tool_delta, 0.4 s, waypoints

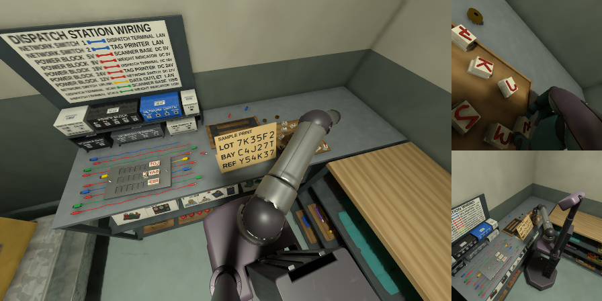R 577 743 684, 24 97 -1, 3 0 100, 17, tips 15 24 124, 15 69 125, 6 43 74, -10 40 66, -21 39 60. Base. Camera 772, 0 83 56, 100 0 0

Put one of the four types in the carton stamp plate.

R500501501500500500483t501512498i501487497m500500498r500500498l501501497 B500500500
